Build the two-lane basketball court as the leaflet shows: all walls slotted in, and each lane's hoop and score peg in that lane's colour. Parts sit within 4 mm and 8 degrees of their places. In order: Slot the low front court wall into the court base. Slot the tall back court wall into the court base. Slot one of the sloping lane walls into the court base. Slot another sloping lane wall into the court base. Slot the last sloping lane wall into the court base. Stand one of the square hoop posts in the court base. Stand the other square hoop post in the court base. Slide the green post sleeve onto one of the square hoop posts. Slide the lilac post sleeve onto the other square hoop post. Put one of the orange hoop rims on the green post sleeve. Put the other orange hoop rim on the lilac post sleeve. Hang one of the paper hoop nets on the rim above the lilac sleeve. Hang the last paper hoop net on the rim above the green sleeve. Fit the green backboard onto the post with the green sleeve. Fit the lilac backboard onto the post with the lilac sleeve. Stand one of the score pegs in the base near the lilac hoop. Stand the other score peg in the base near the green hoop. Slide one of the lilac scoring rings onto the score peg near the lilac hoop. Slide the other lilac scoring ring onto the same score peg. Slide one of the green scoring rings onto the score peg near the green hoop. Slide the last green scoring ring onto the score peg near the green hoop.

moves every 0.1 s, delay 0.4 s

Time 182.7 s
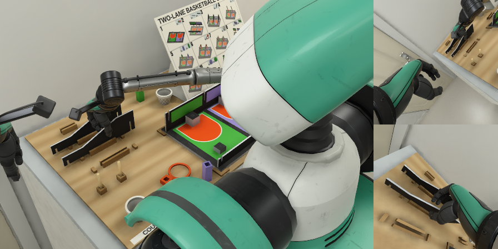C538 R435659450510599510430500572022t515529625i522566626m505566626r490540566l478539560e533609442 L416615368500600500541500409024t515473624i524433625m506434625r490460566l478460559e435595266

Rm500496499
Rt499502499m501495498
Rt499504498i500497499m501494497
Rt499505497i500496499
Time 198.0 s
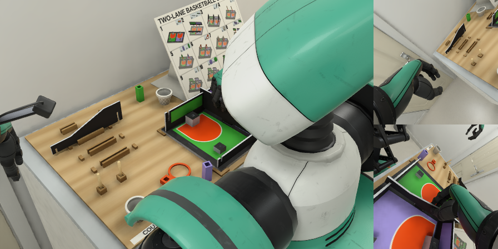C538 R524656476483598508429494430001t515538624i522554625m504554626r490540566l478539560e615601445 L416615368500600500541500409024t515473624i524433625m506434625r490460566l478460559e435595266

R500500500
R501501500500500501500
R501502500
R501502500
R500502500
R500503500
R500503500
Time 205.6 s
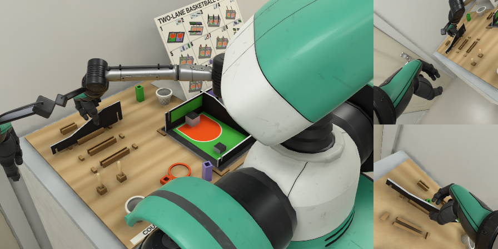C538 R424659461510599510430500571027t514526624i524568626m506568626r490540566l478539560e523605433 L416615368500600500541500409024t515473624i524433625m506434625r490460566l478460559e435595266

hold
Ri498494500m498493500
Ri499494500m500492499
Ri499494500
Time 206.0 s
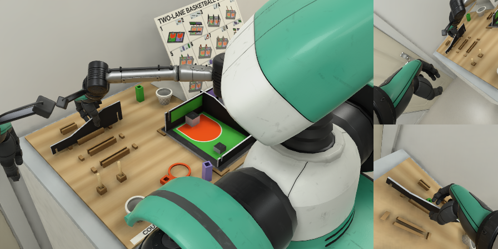C538 R424659461510599510430500571023t515528625i523566626m505567626r490540566l478539560e523605433 L416615368500600500541500409024t515473624i524433625m506434625r490460566l478460559e435595266

Ri500494500m500495499
Rt499501500m500496499
Rt499502500m500495498
Rt498504499i499497499m500495497
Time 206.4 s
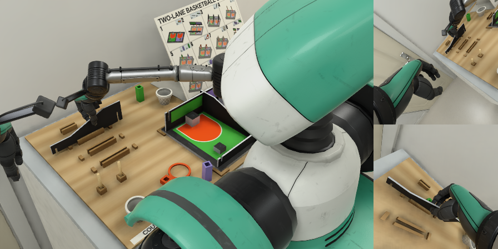C538 R424659461510599510430500571004t516538625i521557626m504556626r490540566l478539560e523605433 L416615368500600500541500409024t515473624i524433625m506434625r490460566l478460559e435595266

Rt498505498i499496498m500495497
Rt498507497
Rt499509496
R500499500
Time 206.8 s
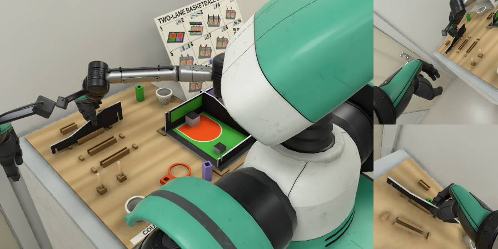C538 R424659461510599510430500571002t515537625i521555626m504554625r490540566l478539560e523605433 L416615368500600500541500409024t515473624i524433625m506434625r490460566l478460559e435595266

R500497500
R500495499
R500493499
R501492500
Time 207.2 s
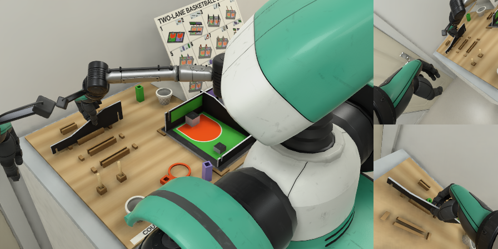C538 R424659461510599510430500571001t515538624i521554625m503554625r490540566l478539560e523605433 L416615368500600500541500409024t515473624i524433625m506434625r490460566l478460559e435595266

R501491501
R500491501
R501488500
R502485499
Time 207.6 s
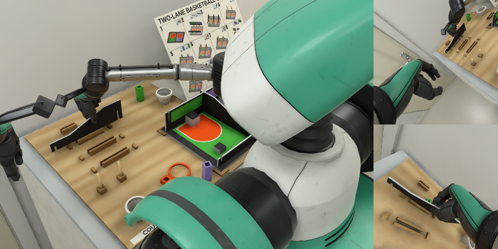C538 R424657461510599510430500571001t515538624i521555625m503554625r490540566l478539560e523604434 L416615368500600500541500409024t515473624i524433625m506434625r490460566l478460559e435595266

R504483500
R505482500
R505481500
R504482500
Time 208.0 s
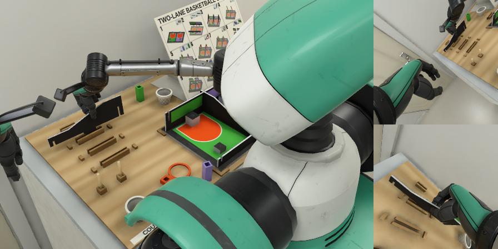C538 R425652461510599510430500571001t515538624i521555625m504554625r490540566l478539560e523602435 L416615368500600500541500409024t515473624i524433625m506434625r490460566l478460559e435595266

R503486500
R502490500
hold
R501498500
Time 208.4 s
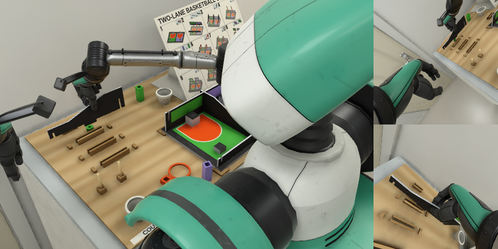C538 R427643461510599510430500571001t515539624i521555625m504554625r490540566l478539560e525599437 L416615368500600500541500409024t515473624i524433625m506434625r490460566l478460559e435595266

hold
hold
hold
R506497498500497500500
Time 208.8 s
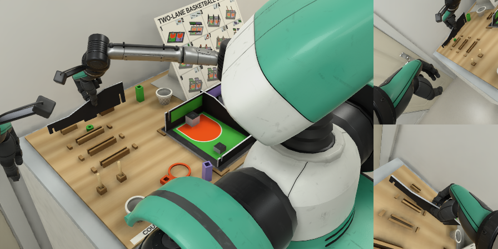C538 R427641461510599510430500571001t515539624i521555625m504554625r490540566l478539560e526598437 L416615368500600500541500409024t515473624i524433625m506434625r490460566l478460559e435595266

R512494497500493500500
R518490497500490500500e525496519
R522488495500488501500e529495521
R524488494500486500500
R525490494499485500500
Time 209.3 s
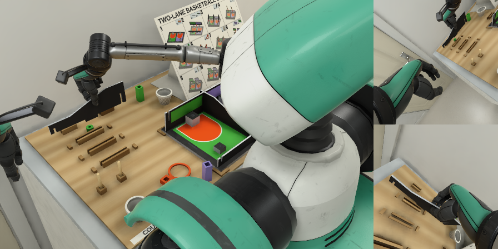C538 R429640460510599511427500568001t515539624i521555625m504554625r490540566l478539560e529598440 L415616368500600500541500409024t515473624i524433625m506434625r490460566l478460559e435595266

R524493495499485500500
R523495496499485500500
R522497496499484500500
R522498496499484501500
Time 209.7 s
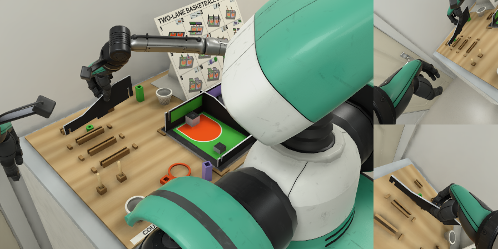C538 R439636458507599513415499552001t515539624i521555625m504554625r490540566l478539560e542597449 L416615368500600500541500409024t515473624i524433625m506434625r490460566l478460559e435595266

R522499496500484501500
R522499496500484500500
R522500496499485500500
R521500497499485500500
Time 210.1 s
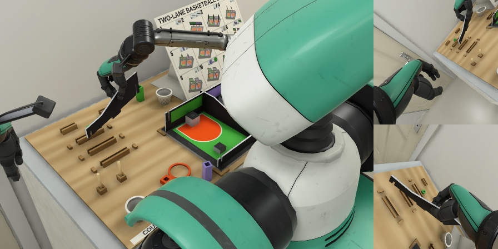C538 R449634456503599513405499531001t515539624i521555625m504554625r490540566l478539560e555598454 L416615368500600500541500409024t515473624i524433625m506434625r490460566l478460559e435595266

R522500497499484500500e524500503
R522500497499484500500
R522499497500485500500
R521499497500485500500
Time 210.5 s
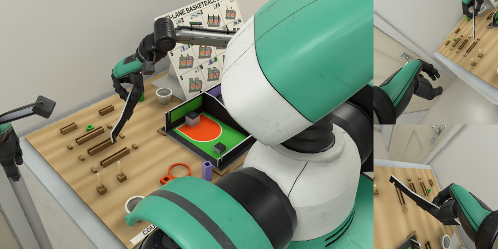C538 R458634455499599514400498509001t515539624i521555625m504554625r490540566l478539560e566600456 L416615368500600500541500409024t515473624i524433625m506434625r490460566l478460559e435595266

R521499497499484500500
R522500496499484500500
R522500497499485501500
R522501497499485500500
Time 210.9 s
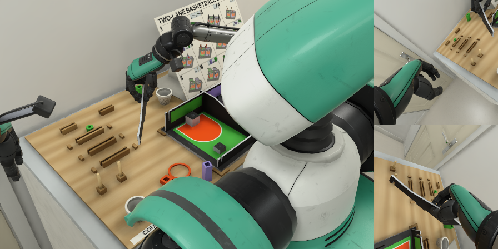C538 R467634453495599513401497485001t515539624i521555625m504554625r490540566l478539560e576601457 L416615368500600500541500409024t515473624i524433625m506434625r490460566l478460559e435595266

R521501497500485500500
R521501497500485500500
R521502497499485500500
R520503497499486500500
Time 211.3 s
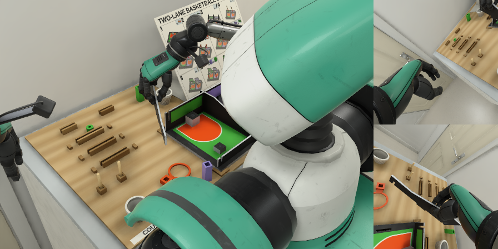C538 R476634452492599511407496463001t515539624i521555625m504554625r490540566l478539560e584602456 L416615368500600500541500409024t515473624i524433625m506434625r490460566l478460559e435595266

R520505497500486499500
R519505497500487499500
R519506497500487500500
R518506497499488500500e511498497
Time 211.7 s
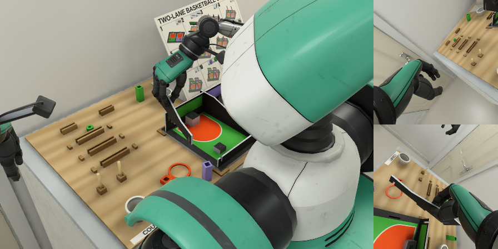C538 R486635450489599508419496441001t515539624i521555625m504554625r490540566l478539560e590603455 L416615368500600500541500409024t515473624i524433625m506434625r490460566l478460559e435595266

R515504498499491499500
R510503499500493499500
R505502499
hold
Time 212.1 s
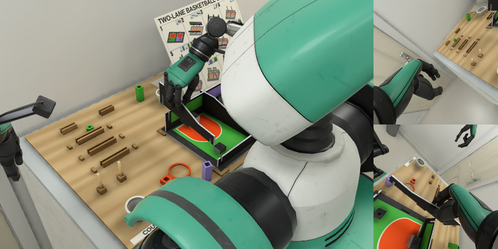C538 R493638449487599507430496429001t515539624i521555625m504554625r490540566l478539560e595603454 L416615368500600500541500409024t515473624i524433625m506434625r490460566l478460559e435595266

hold
hold
hold
hold
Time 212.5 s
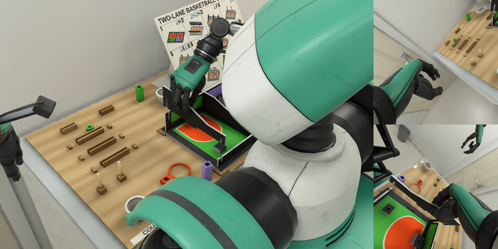C538 R496638449488599506435496425001t515539624i521555625m504554625r490540566l478539560e596603453 L416615368500600500541500409024t515473624i524433625m506434625r490460566l478460559e435595266

hold
R501501500
R501502500
R501503500
R500504500
R500504500
R500504500499500500500
R501504501
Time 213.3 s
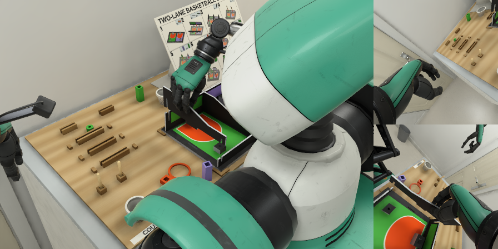C538 R496640449488599506435496425001t515539624i521555625m504554625r490540566l478539560e597603453 L416615368500600500541500409024t515473624i524433625m506434625r490460566l478460559e435595266

R501504501
R500504500
R500504499
R500504499
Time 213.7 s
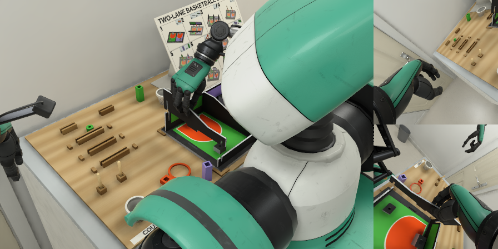C538 R496641449488599505435496425001t515539624i521555625m504554625r490540566l478539560e597604453 L416615368500600500541500409024t515473624i524433625m506434625r490460566l478460559e435595266

R501504500
R501505500
R500507500
R500508500
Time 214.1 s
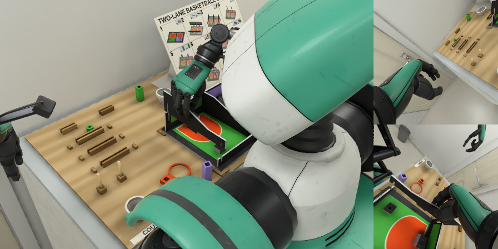C538 R496643449488599505435496425001t515539624i521555625m504554625r490540566l478539560e597604453 L416615368500600500541500409024t515473624i524433625m506434625r490460566l478460559e435595266

R500508500
R500508500
R500508500
R500507500
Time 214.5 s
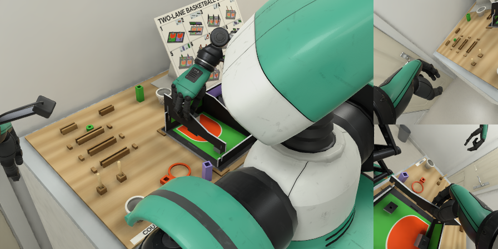C538 R497646449488599505435496424001t515539624i521555625m504554625r490540566l478539560e597605453 L416615368500600500541500409024t515473624i524433625m506434625r490460566l478460559e435595266

R500505500
hold
hold
hold
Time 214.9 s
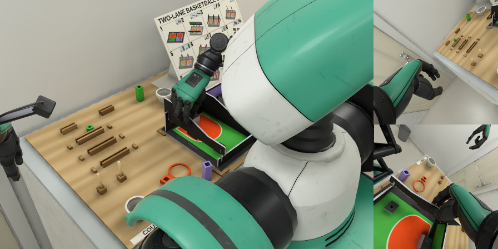C538 R496650449488599505435496425001t515539624i521555625m504554625r490540566l478539560e597606453 L416615368500600500541500409024t515473624i524433625m506434625r490460566l478460559e435595266

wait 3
R500500500500499500500
R500501499
R500502499
R500503500500500501500
R501503500
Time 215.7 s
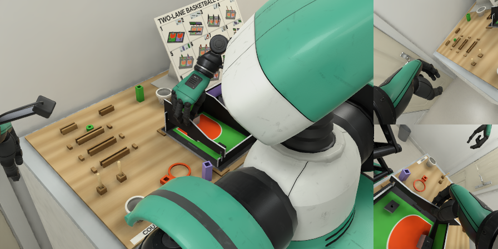C538 R496650449488599505435496424001t515539624i521555625m504554625r490540566l478539560e597606453 L416615368500600500541500409024t515473624i524433625m506434625r490460566l478460559e435595266

R501502500
R500502500
R500503500
R500503499
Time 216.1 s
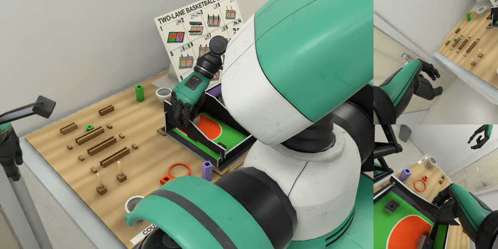C538 R496651449487599505435495424001t515539624i521555625m504554625r490540566l478539560e597607452 L416615368500600500541500409024t515473624i524433625m506434625r490460566l478460559e435595266

R500503500
R500504500
R500504500
R500504500
